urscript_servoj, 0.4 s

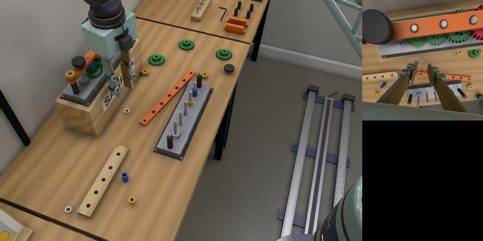R joints 13 44 99 -1 39 3, 806 -179 126, -2 -1 -100, -26 -96 1, 36. Torso joints 155. Camera 380 448 878, 22 -58 -78, -94 -35 0
servoj([0.2223, 0.7643, 1.7248, -0.0166, 0.6736, 0.0584])
rq_move(203)
set_torso([0.155])

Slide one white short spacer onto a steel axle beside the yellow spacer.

servoj([0.2262, 0.8431, 1.7532, 0.0070, 0.5447, 0.0268])
